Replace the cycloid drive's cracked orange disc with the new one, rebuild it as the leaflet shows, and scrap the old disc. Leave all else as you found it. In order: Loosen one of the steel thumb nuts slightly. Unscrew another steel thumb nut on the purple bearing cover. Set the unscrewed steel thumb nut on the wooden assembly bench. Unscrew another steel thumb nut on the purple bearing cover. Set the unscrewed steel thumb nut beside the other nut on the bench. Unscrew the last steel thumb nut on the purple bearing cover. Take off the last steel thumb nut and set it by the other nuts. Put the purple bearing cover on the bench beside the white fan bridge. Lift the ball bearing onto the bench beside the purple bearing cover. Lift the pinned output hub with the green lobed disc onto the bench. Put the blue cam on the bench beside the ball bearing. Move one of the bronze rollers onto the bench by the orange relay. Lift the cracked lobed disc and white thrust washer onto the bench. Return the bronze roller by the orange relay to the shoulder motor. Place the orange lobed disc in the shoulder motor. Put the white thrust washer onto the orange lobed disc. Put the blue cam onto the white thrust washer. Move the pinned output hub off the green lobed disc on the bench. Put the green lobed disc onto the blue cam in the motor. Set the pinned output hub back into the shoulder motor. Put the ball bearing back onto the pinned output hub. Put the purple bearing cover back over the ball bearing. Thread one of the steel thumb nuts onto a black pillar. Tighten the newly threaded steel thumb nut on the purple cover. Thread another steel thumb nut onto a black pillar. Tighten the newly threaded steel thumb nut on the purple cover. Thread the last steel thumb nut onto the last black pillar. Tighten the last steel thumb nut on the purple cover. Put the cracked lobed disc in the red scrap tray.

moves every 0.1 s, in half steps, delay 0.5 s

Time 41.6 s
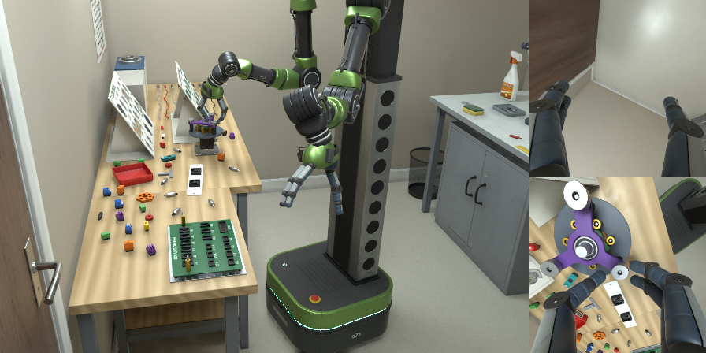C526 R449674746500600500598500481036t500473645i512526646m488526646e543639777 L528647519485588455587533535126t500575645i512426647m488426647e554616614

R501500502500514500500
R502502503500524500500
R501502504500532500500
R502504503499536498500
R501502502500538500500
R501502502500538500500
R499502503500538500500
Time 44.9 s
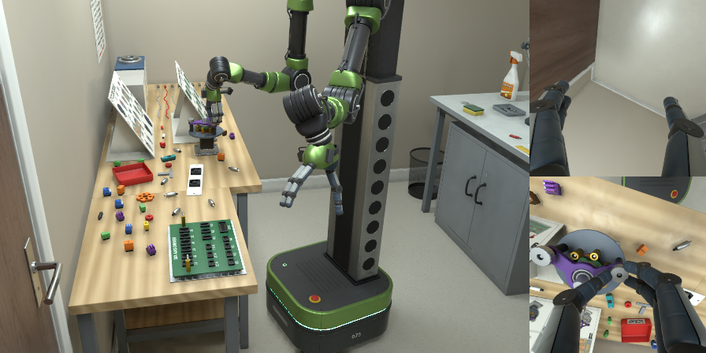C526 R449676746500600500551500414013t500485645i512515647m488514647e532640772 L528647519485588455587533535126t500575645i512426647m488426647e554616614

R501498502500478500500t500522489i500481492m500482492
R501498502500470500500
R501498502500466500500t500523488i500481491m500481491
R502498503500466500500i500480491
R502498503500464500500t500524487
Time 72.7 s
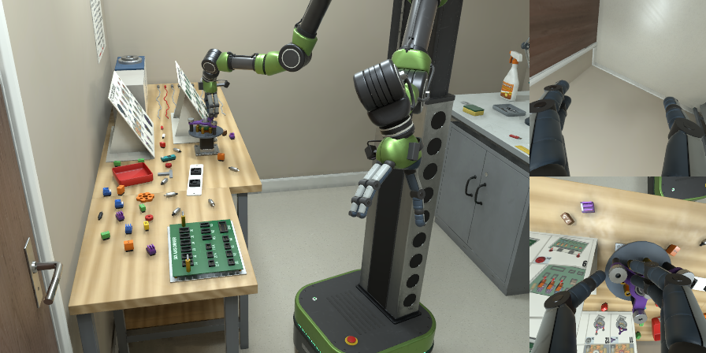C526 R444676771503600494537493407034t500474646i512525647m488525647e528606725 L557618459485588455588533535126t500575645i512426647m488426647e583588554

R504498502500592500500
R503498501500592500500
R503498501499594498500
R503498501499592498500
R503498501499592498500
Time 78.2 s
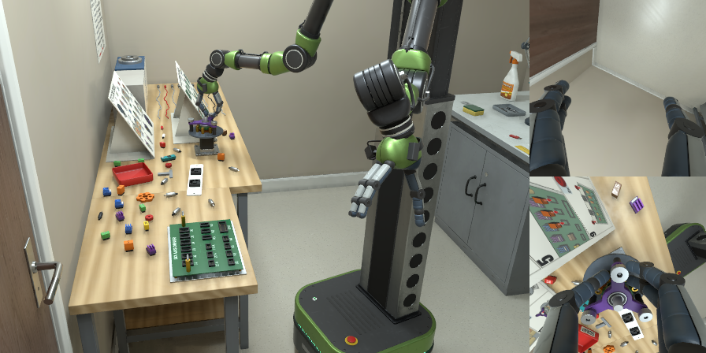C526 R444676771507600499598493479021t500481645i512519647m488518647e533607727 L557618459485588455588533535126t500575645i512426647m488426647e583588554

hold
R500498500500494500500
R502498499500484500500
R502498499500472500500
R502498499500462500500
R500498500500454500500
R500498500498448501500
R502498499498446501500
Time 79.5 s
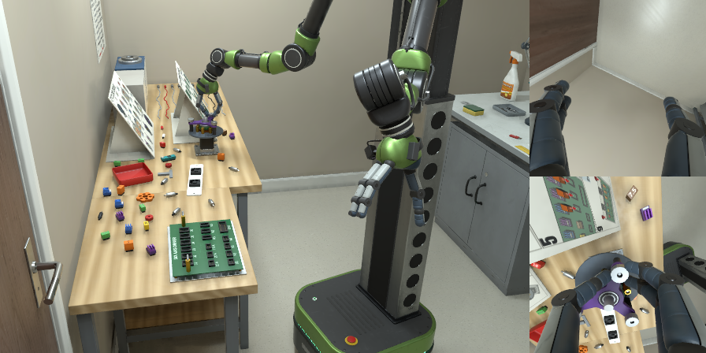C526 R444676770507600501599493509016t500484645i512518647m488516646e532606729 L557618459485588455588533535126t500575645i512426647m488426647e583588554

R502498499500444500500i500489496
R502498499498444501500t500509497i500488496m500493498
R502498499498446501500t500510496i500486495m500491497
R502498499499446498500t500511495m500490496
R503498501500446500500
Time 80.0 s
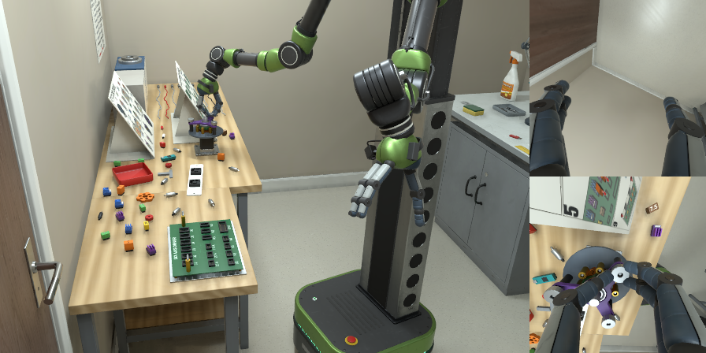C526 R444676770506600504586493550011t500486644i512516647m488513645e528604732 L557618459485588455588533535126t500575645i512426647m488426647e583588554

R503498501500444500500
R501498502500444500500
R501500502499446498500
R501498502499446498500
R501498502500446500500
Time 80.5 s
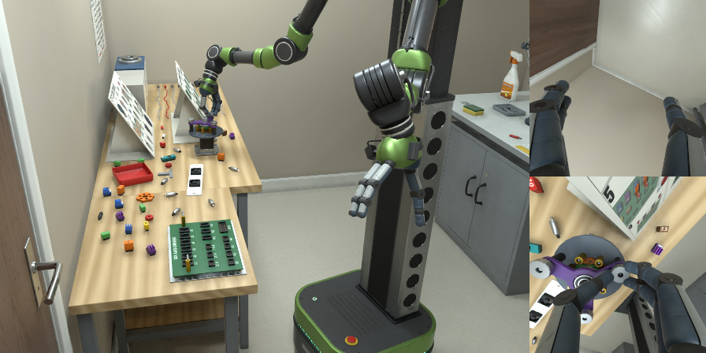C526 R445676770504600506558493581011t500487644i512516647m488513646e524602735 L557618459485588455588533535126t500575645i512426647m488426647e583588554

R500498500500444500500
R502498499500444500500
R502498499500444500500
R502500499500446500500
R502498499502446499500
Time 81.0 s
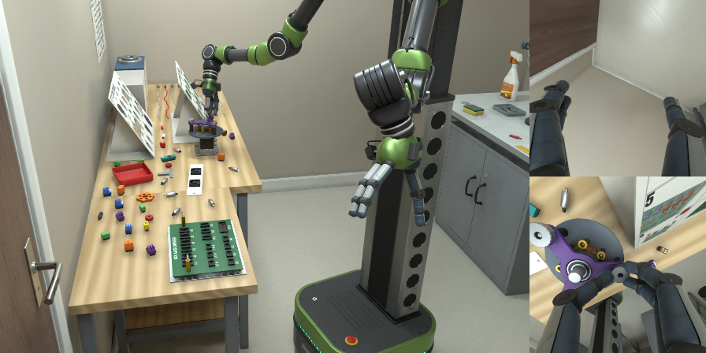C526 R445676770501600507519493598011t500487644i512516647m488513646e518598739 L557618459485588455588533535126t500575645i512426647m488426647e583588554

R502498499502444499500
R502498499502444499500
R500498500499444498500t500510496m500490496
R500498500500444500500
R500498500500444500500
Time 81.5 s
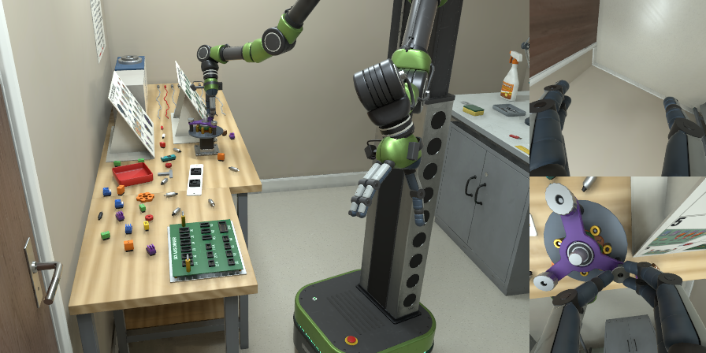C526 R445676770498600506477493597011t500487644i512516647m488513645e513594741 L557618459485588454588533535126t500575645i512426647m488426647e583588554

R502498499502444499500
R502498499502446499500
R502500499502446499500
R502500499500444500500
R500498500500444500500
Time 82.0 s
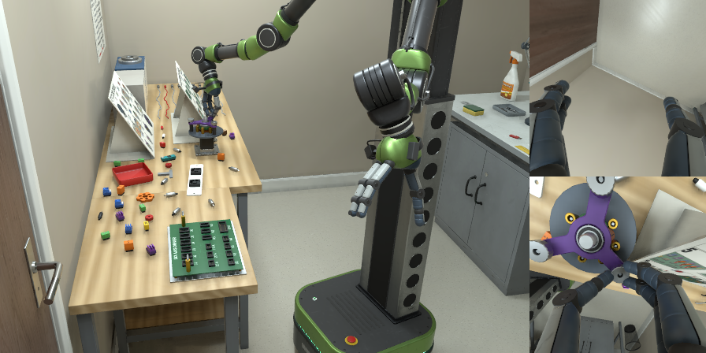C526 R446676771496600505438493579011t500486644i512516646m488513645e508591741 L557618459485588454588533535126t500575645i512426647m488426647e583588554

R500498500500444500500
R500498500503444501500
R502500499503444501500
R502500499503444501500
R502500499502444499500
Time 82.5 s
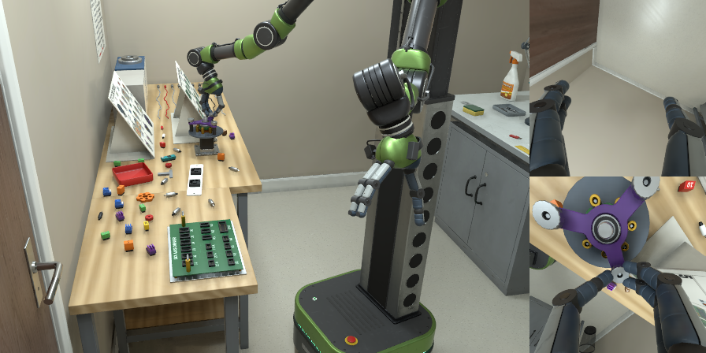C526 R446676771494600503412493546011t500486644i512515646m488513645e506589740 L556618459485588454588533535126t500575645i512426647m488426647e583588554

R502500499500444500500
R502500499500444500500
R502500499501444502500
R502500499503444501500
R502500499503444501500
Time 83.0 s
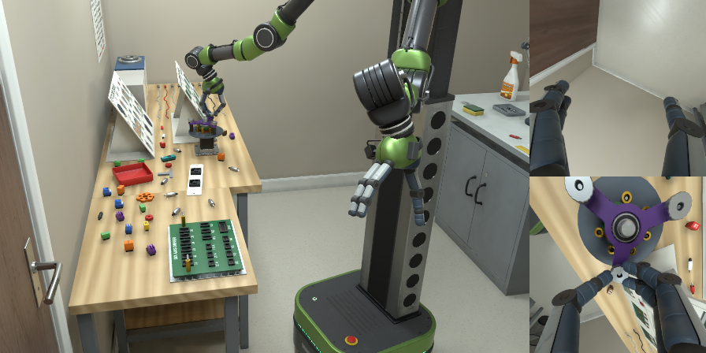C526 R445676771493600500400493505011t500485644i512515646m488512645e506590738 L557618459485588454588533535126t500575645i512426647m488426647e583588554

R502500499503446501500
R502500499501446502500
R502498499500444500500
R502500499500444500500
R502500499503444501500
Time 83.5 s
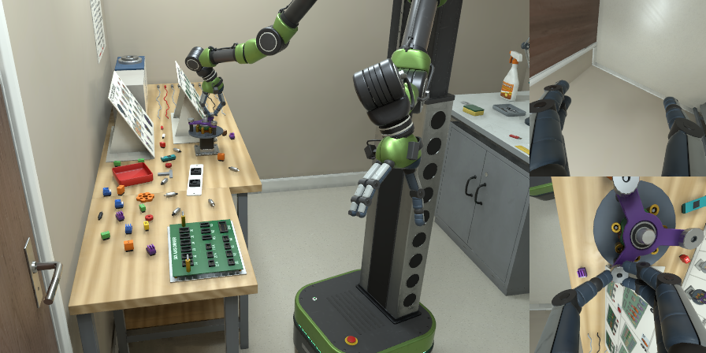C526 R445676772494600497407493463011t500485644i512515646m488512645e509593734 L557618459485588454588533535126t500575645i512426647m488426647e583588554

R502500499501444502500
R502500499501444502500
R500500500501444502500
R500500500501446502500
R500500500501446502500
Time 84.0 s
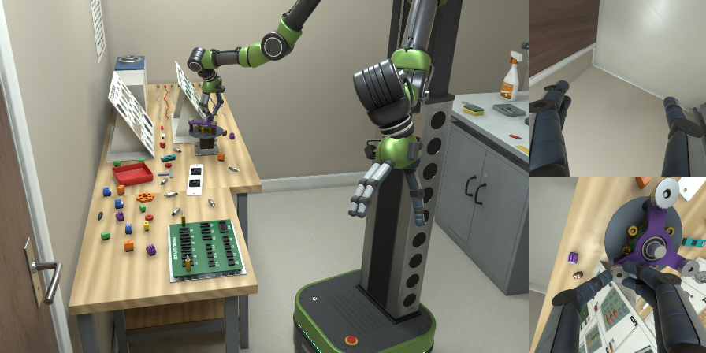C526 R445676772496600494431493428011t500485644i512514646m488512645e513597731 L556618459485588454588533535126t500575645i512426647m488426647e583588554

R500500500501444502500
R500500500501444502500
R502498499501444502500
R502498499501446502500
R502498499500446500500t500509497i500490496m500493497
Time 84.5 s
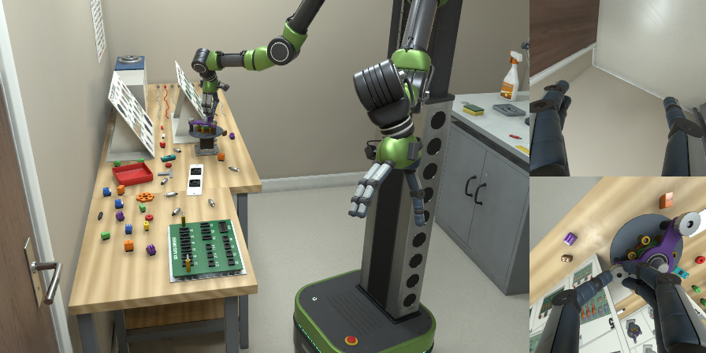C526 R445676772498600493467493406011t500485644i512514646m488512645e519601728 L557618459485588454588533535126t500575645i512426647m488426647e583588554

R500498500500446500500t500511496i500489496m500492496
R500498500498444501500t500512496
R500496500499444503500t500510497i500491496m500494497
R500496500499446503500t500508498i500492497m500495498
R502496499501448502500t500507498m500495498
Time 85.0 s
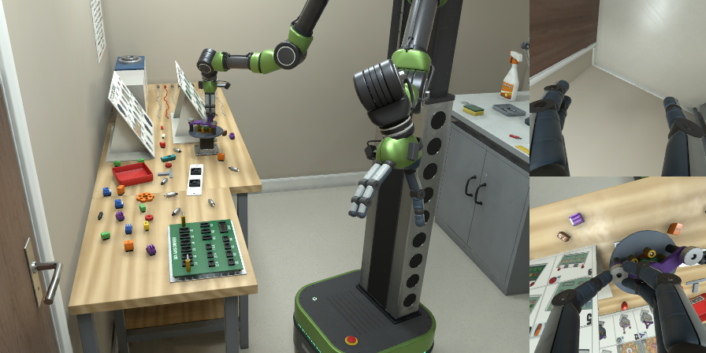C526 R444676772501600493509493401011t500485644i512514646m488512645e525604726 L557618459485588455588533535126t500575645i512426647m488426647e583588554

R502496499500452500500
R500496500500462500500t500508497m500495498
R500496500498474501500t500510496i500491496m500494497
R500496500499486503500t500511496i500489496m500493497
Rt500512495i500488495m500491496
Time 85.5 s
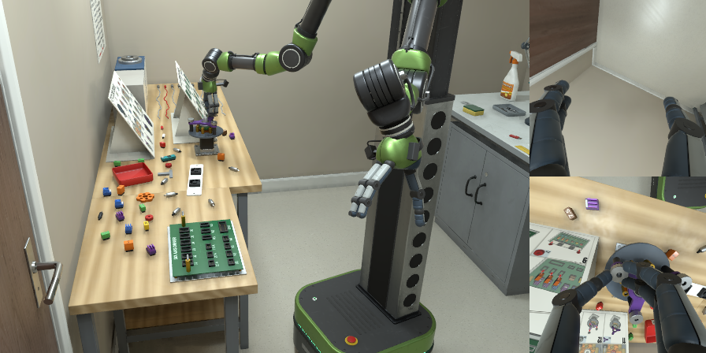C526 R444676771504600494550493414012t500484645i512515646m488512645e529606725 L557618459485588455588533535126t500575645i512426647m488426647e583588554

R500496500500498500500
hold
hold
hold
hold
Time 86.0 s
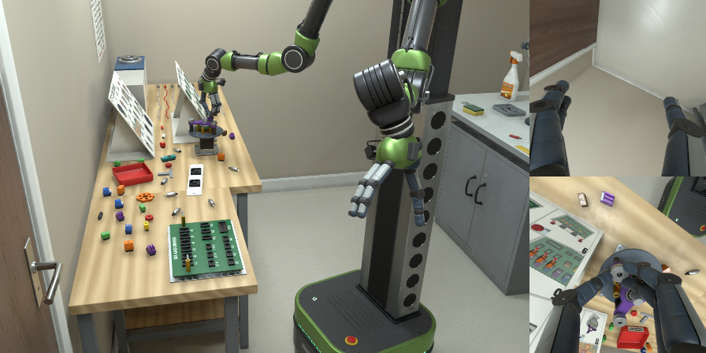C526 R444676771505600495571493430012t500485645i512515646m488512645e531607725 L557618459485588455588533535126t500575645i512426647m488426647e583588554

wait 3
Rt500509496i500490496m500493497
Rt500504499i500496499m500497499
Rt500499500i500501500m500501500
Rt500498500i500502500m500502500
R503498501t500497500i500503500m500503500
Rt500496500i500503500m500504500
Rt500492500i500507499m500509500
Rt500493501m500509501
Ri500504500
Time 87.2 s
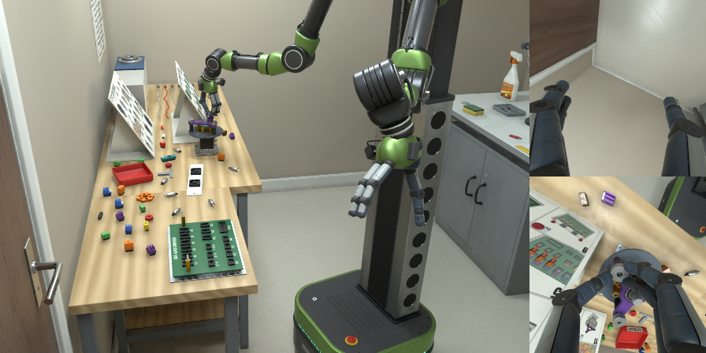C526 R444676771505600495572493431013t500484645i512516647m488513645e531607725 L557618459485588455588533535126t500575645i512426647m488426647e583588554

hold
Rt500499500
Rt500499500
hold
hold
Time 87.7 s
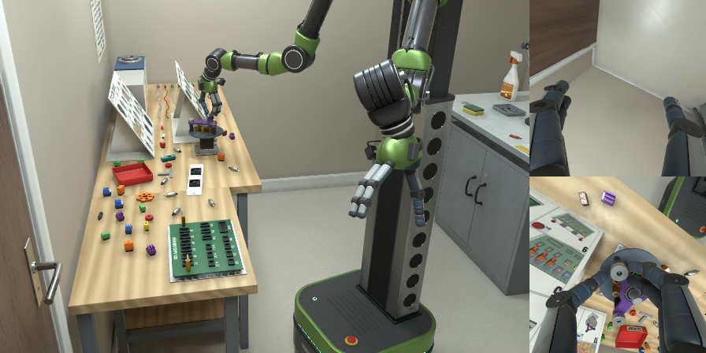C526 R444675771505600495572493431029t500476645i512523646m488521645e531607725 L557618459485588455588533535126t500575645i512426647m488426647e583588554

R501500502500508500500
R501500502500518500500m500501501
R503500501500532500500
R504500502500544500500m500501500
R504500502500560500500
R504498502500574500500
R504498502500586500500
R502498503500592500500
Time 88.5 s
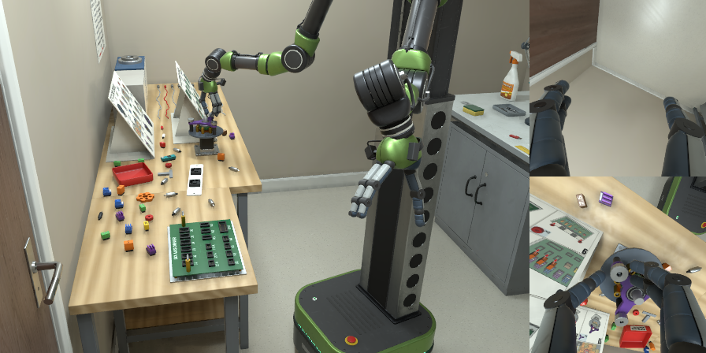C526 R444676771505600495567493426034t500474645i512525647m488525647e531607725 L557618459485588455588533535126t500575645i512426647m488426647e583588554

R505500504500594500500
R505498504500594500500
R504500502502594499500
R504500502501594497500
R503498501499594498500
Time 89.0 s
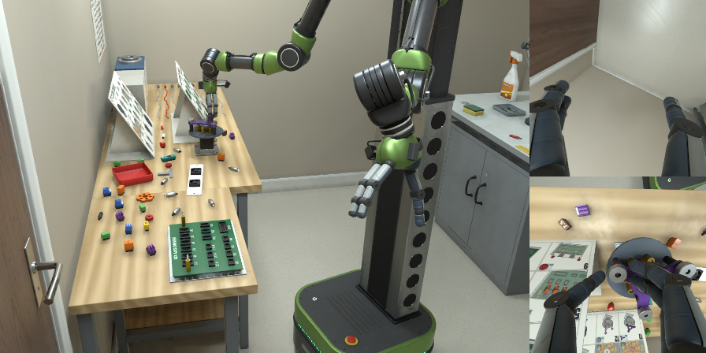C526 R445676771501600493520493402034t500474645i512525647m488525646e527605726 L557618459485588455588533535126t500575645i512426647m488426647e583588554

R503498501500594500500
R504498499500594500500
R504500499500596500500
R504498499499596498500
R504498499499594498500
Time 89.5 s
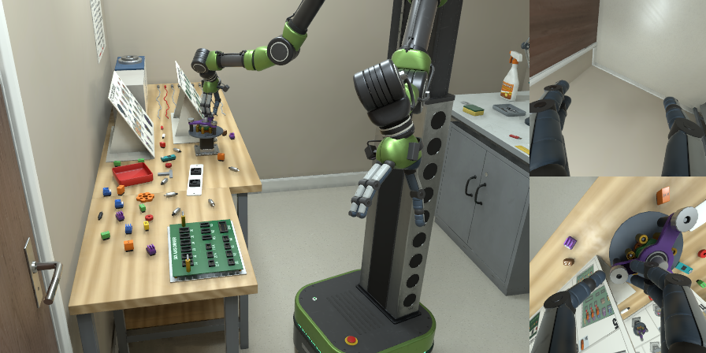C526 R445676771496600494450493414034t500474645i512525647m488525646e518600728 L557618459485588455588533535126t500575645i512426647m488426647e583588554

R503498498499594498500
R503498498500594500500
R503498498500594500500
R503498498498594501500
R503500498498594501500
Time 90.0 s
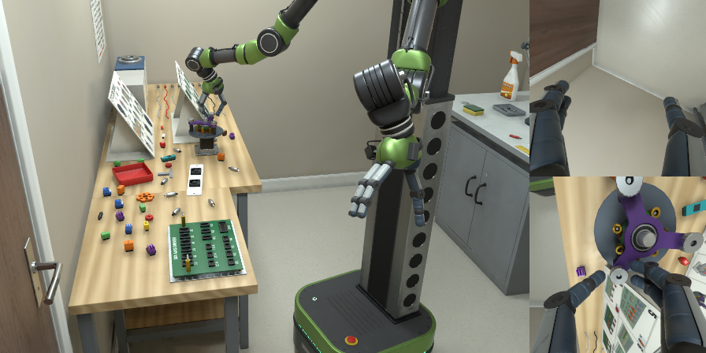C526 R445676771493600498407493464034t500474645i512525647m488525646e509594734 L557618459485588455588533535126t500575645i512426647m488426647e583588554

R502498499498594501500
R502498499500594500500
R502498499500594500500
R502500499500594500500
R500500500498596501500
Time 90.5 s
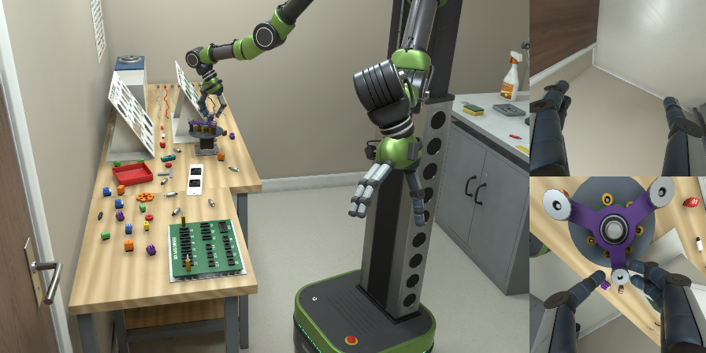C526 R445676770494600503410493542034t500474645i512525647m488525646e506590739 L557618459485588455588533535126t500575645i512426647m488426647e583588554

R500500500498596501500
R499500498498594501500
R500498500501594502500
R494498502501594502500
R488498504502596503500
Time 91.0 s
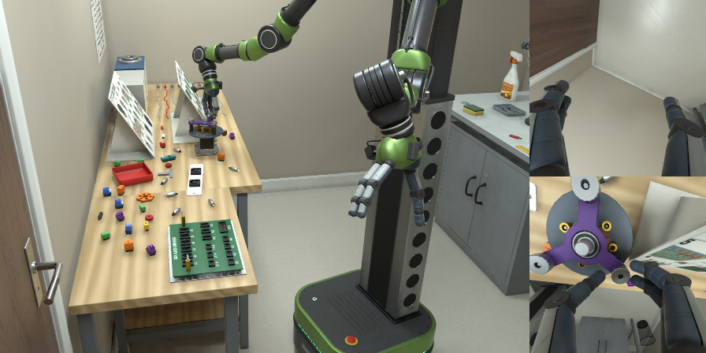C526 R445676770498600507461493592034t500474645i512525647m488525646e510592741 L557618459485588455588533535126t500575645i512426647m488426647e583588554

R478498508502596503500
R473498514502596503500
R468498520505598507500
R488510511503598501500
R497504507503596501500
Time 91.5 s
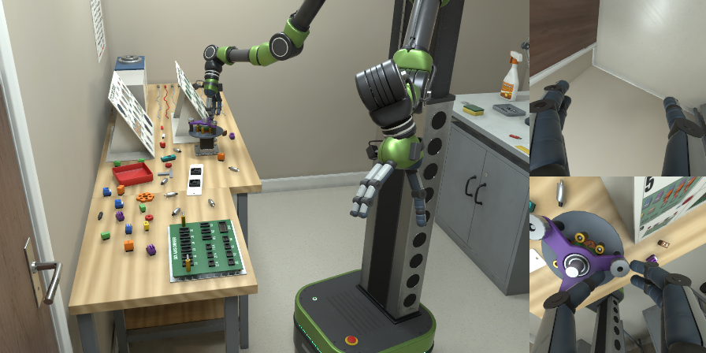C526 R448677769504600506533493594034t500474645i512525647m488525646e520599738 L557618458484588455587534535126t500575645i512426647m488426647e583588554

R505500504503592501500
R506496501502588503500
R504496499502576503500
R500500500501562502500
R498500501502546499500
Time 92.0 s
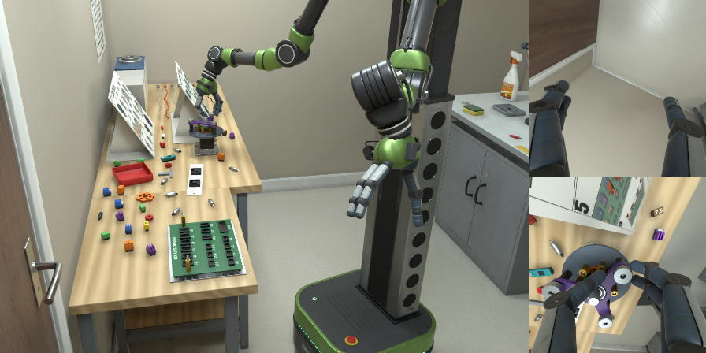C526 R443677770507600502588492548034t500474645i512525647m488525646e527603733 L555618459485588455588533535126t500575645i512426647m488426647e583588554

R499502503502532499500
R501500502
hold
R503498501
hold
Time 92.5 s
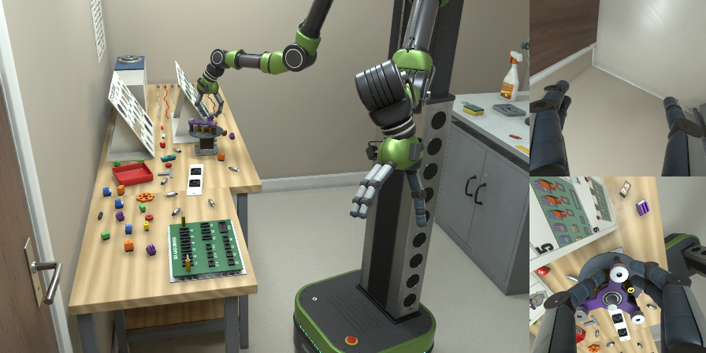C526 R444676770506600499599493490034t500474645i512525647m488525646e532606728 L557618458485588455588533535126t500575645i512426647m488426647e583588554

hold
Rt500504500i500495500m500496500
Rt500505500i500494500m500495500
Rt500505500i500494500
Rt500505500i500494500m500495500
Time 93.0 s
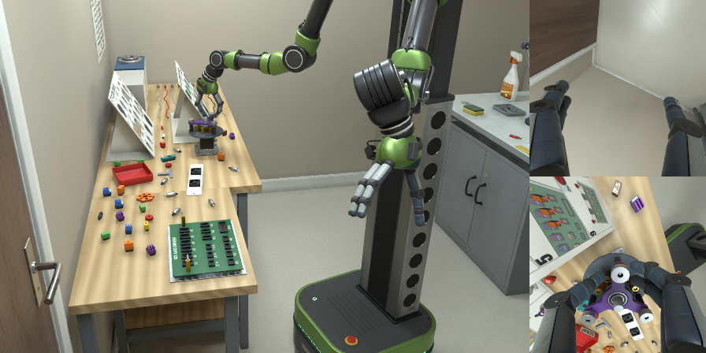C526 R444676770507600499598493479034t500474645i512525647m488525646e532607727 L557618459485588454588533535126t500575645i512426647m488426647e583588554

Rt500505500i500499499m500495500
Rt500505500i500500499m500495500
Rt500505500m500495500
Rt500499500m500498500
Rt500505497i500494498m500496498
